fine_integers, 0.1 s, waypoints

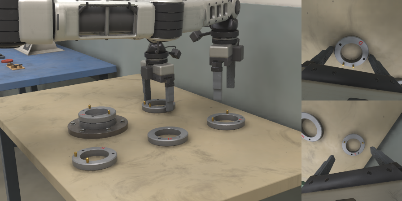R 611 -205 97, 0 1 -100, 88 48 0, 110. L 579 33 19, 0 0 -100, -10 -99 0, 110. Base. Camera -257 -1039 420, 58 77 -28, 79 -61 -4
61092,-20524,9711,-16047,-26946,-91,11000,57931,3319,1905,-31341,1574,55,11000,0,0,0

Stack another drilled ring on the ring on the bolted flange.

61096,-20511,9732,-16096,-26909,-89,11000,57911,3316,1985,-31353,1582,-79,7000,-78,-4,-1
